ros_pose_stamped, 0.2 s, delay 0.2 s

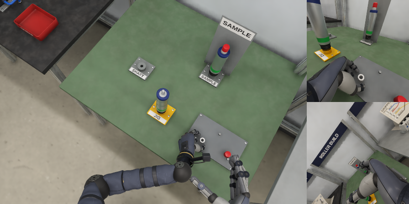R 455 131 457, 36 93 -10, 92 -38 -13, 96, tips 15 -12 123, 21 106 124, 4 106 125, -13 107 122, -28 104 102. L 607 200 22, 57 -33 -75, -50 -87 0, 22, tips 15 -21 125, 15 -73 125, 6 -44 74, -10 -40 66, -21 -39 60. Camera 321 209 1052, 25 24 -94, 68 -73 0
right_pose: {position: {x: 0.4548, y: 0.1309, z: 0.4569}, orientation: {x: -0.639, y: -0.376, z: -0.529, w: 0.413}}
right_gripper: {position: 0.0960}
right_thumb: {thumb_x: 0.0149, thumb_y: -0.0119, thumb_z: 0.1231}
right_index: {index_x: 0.0211, index_y: 0.1056, index_z: 0.1242}
right_middle: {middle_x: 0.0039, middle_y: 0.1062, middle_z: 0.1253}
right_ring: {ring_x: -0.0126, ring_y: 0.1067, ring_z: 0.1216}
right_little: {little_x: -0.0282, little_y: 0.1043, little_z: 0.1022}
left_pose: {position: {x: 0.6071, y: 0.1997, z: 0.0222}, orientation: {x: 0.904, y: -0.241, z: 0.341, w: 0.090}}
left_gripper: {position: 0.0219}
left_thumb: {thumb_x: 0.0154, thumb_y: -0.0212, thumb_z: 0.1245}
left_index: {index_x: 0.0150, index_y: -0.0726, index_z: 0.1251}
left_middle: {middle_x: 0.0064, middle_y: -0.0435, middle_z: 0.0741}
left_ring: {ring_x: -0.0098, ring_y: -0.0401, ring_z: 0.0661}
left_little: {little_x: -0.0214, little_y: -0.0392, little_z: 0.0597}

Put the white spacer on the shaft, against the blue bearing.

right_pose: {position: {x: 0.4550, y: 0.1309, z: 0.4568}, orientation: {x: -0.639, y: -0.376, z: -0.528, w: 0.413}}
left_pose: {position: {x: 0.6091, y: 0.1979, z: 0.0208}, orientation: {x: 0.905, y: -0.242, z: 0.339, w: 0.090}}
left_gripper: {position: 0.0104}
left_thumb: {thumb_x: 0.0150, thumb_y: -0.0301, thumb_z: 0.1246}
left_index: {index_x: 0.0151, index_y: -0.0659, index_z: 0.1252}
left_middle: {middle_x: 0.0064, middle_y: -0.0435, middle_z: 0.0742}
left_little: {little_x: -0.0211, little_y: -0.0386, little_z: 0.0589}
